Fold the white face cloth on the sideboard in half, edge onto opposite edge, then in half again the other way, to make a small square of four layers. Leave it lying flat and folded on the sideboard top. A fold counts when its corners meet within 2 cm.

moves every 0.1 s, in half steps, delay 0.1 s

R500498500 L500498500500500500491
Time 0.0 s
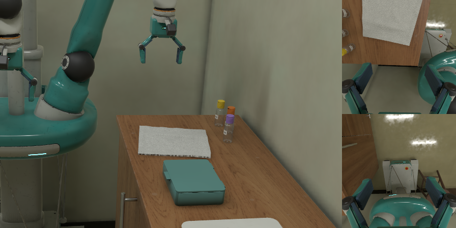C520 R407617574500600500402500480096e362573628 L497610658500600500402500480096e453549715

L503504490502492499500
L509516474502478499472
L516532452503462498500
L522544433507448495460
L525550424505440494470
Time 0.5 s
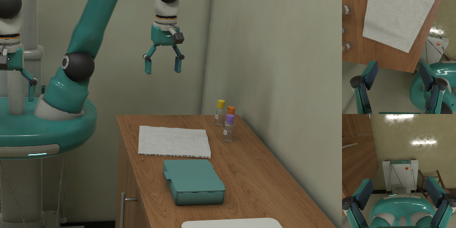C520 R407617574500600500402500480096e362573628 L500617648501600504411503454066e460550705

L527554423505438494465
R500496503 L525556424505438494500
L523558425505438494489
L523562428505438494500
L523564432505438494500
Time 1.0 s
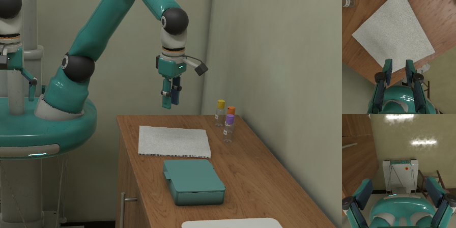C520 R407616574500600500402500480096e362572628 L507633627502599512453512413026e472559681

L521568436505438494500
L519574443505438494500
L513570459504448495500
L508556477502466496500
L504532492500482497500
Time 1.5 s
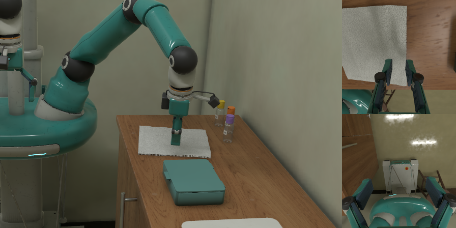C520 R407617574500600500402500480096e362573628 L511652613499598518501518402026e479573663

L502510499
hold
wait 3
L500496503
L500494503
hold
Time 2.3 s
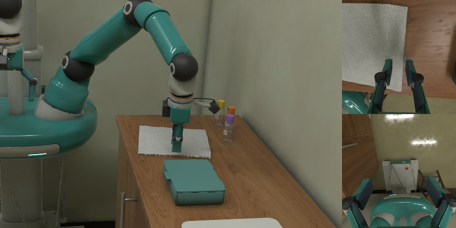C520 R407617574500600500402500480096e362573628 L512654613499598518503518402026e479574663

hold
hold
L500500500
L499504498
L498508497
L498508497
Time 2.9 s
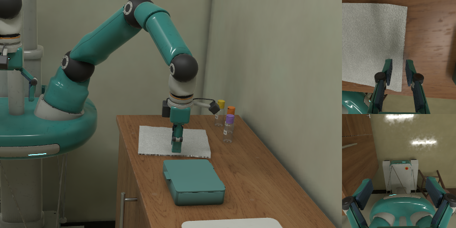C520 R407617574500600500402500480096e362573628 L511655613499598518503518402026e479574662

L499508498
L500508500
L500508500
L500506500
L500506503
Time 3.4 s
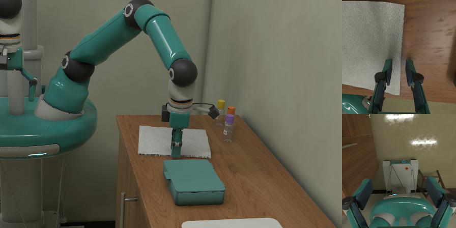C520 R407617574500600500402500480096e362573628 L511658612499598518503518402026e480576662

L500506503
L500506500
L500506500
L501506502
L500498503
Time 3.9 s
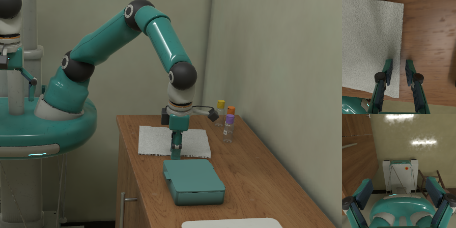C520 R407616574500600500402500480096e362573628 L511659612499598517503517402026e480576661

hold
hold
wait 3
L501500504500500500490
L500502507500500500485
L500502510
